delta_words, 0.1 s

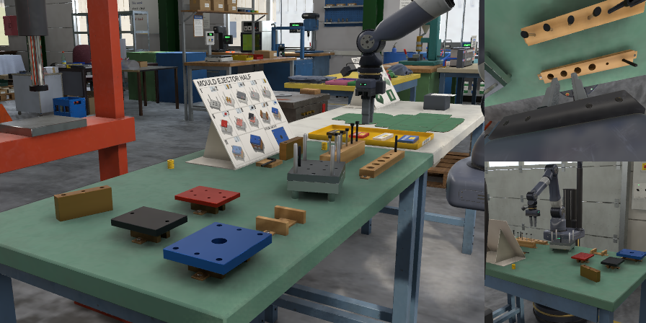R 367 252 1564, -1 100 -1, 50 1 87, 26. Base. Camera 1252, 0 23 97, 100 1 0

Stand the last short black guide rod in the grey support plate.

R right 37 down 9 away 39 tipaway 1 tipright 1 B500500500
